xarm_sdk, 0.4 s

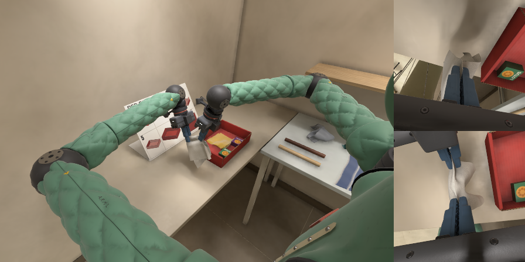R 649 -93 207, 24 12 -96, 23 -97 -7, 2. L 721 -75 160, -43 -4 -90, 22 -97 -6, 2. Base. Camera 150 326 701, 64 -50 -58, -60 -80 3
right.set_servo_cartesian([649.0, -92.9, 207.0, -176.0, -15.2, 12.3])
right.set_gripper_position(19)
left.set_servo_cartesian([720.6, -74.9, 159.9, -176.0, 25.6, 14.6])
left.set_gripper_position(16)
base.move(0.0, 0.0, 0.0)

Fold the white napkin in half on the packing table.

right.set_servo_cartesian([645.7, -92.5, 215.6, -176.1, -12.9, 12.2])
right.set_gripper_position(11)
left.set_servo_cartesian([712.2, -76.0, 161.6, -175.8, 30.2, 14.9])
left.set_gripper_position(208)
